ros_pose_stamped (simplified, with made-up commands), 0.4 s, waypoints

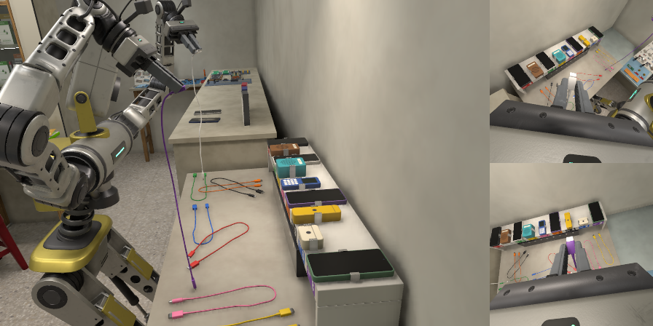R 334 -208 497, 71 2 -70, 3 -100 0, 15. L 317 330 533, 51 -57 -65, -75 -67 -1, 15. Base. Camera 472 -953 610, -1 93 -37, 100 -1 -6
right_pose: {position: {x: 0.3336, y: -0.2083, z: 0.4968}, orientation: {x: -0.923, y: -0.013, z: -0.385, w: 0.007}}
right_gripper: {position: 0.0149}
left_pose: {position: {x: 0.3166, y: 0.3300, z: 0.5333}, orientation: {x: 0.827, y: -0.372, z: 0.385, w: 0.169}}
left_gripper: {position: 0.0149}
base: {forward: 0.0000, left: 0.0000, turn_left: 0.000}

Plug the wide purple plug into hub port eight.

right_pose: {position: {x: 0.3336, y: -0.2084, z: 0.4968}, orientation: {x: -0.923, y: -0.019, z: -0.384, w: 0.008}}
right_gripper: {position: 0.0000}
left_pose: {position: {x: 0.3165, y: 0.3300, z: 0.5333}, orientation: {x: 0.827, y: -0.376, z: 0.382, w: 0.170}}
left_gripper: {position: 0.0000}
base: {forward: -0.0001, left: 0.0000, turn_left: 0.000}
